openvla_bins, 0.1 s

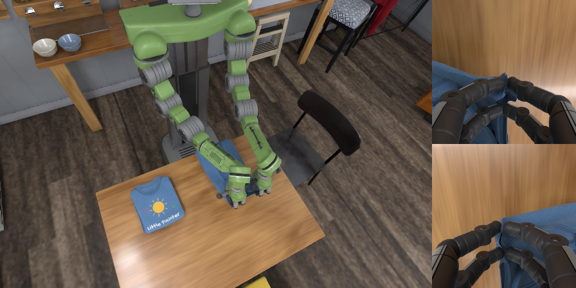R 83 259 1131, -2 58 82, -43 -74 51, 0, tips 19 -9 145, 18 7 143, -18 8 144, -18 -7 144. L 200 215 1163, -2 58 82, 43 74 -51, 0, tips 19 10 145, 18 -6 143, -18 -6 144, -18 4 143. Base. Camera 1205, 6 -50 -86

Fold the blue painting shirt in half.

128 127 128 128 128 128 0 128 128 128 128 128 128 128 128 128 128 128 128 128 128 128 128 128 128 0 128 128 128 128 128 128 128 128 128 128 128 128 128 128 128
